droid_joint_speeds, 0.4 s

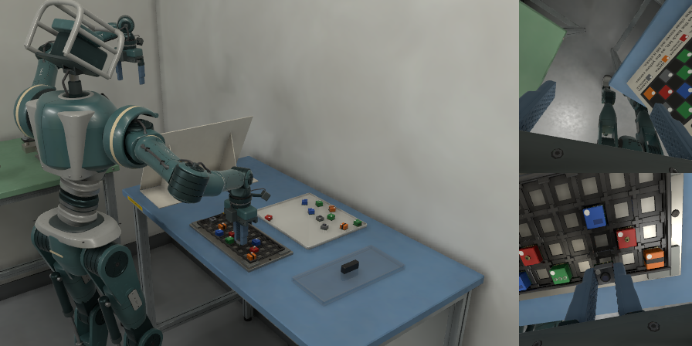R joints 96 116 -120 126 -107 71 31, 213 -466 56, 1 1 -100, -30 -95 -1, 20. L joints 121 43 -95 82 -69 109 -138, 479 251 407, 0 0 -100, 0 -100 0, 110. Torso joints 490. Base. Camera -972 -1333 910, 76 51 -40, 56 -83 0

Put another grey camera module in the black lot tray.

[-0.03, -0.04, -0.10, -0.04, -0.06, -0.11, 0.07, 0.85, 0.00, 0.00, 0.00, 0.00, 0.00, 0.00, 0.00, 0.00, 0.000, 0.000, 0.000, 0.000]
